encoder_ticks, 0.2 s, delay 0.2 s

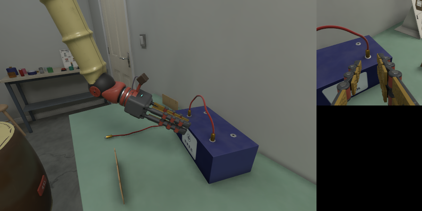R joints -6 15 43 108 -136 55 -10, 654 -89 177, 77 -48 -42, -53 -85 0, 32. Torso joints 255. Base. Camera 446 -440 433, 31 85 -43, 93 -36 -4
1977,2216,2537,3280,497,2672,1929,32,255,0,0,2048

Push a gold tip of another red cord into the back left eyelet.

1901,2177,2468,3342,711,2552,1823,32,255,0,0,2048
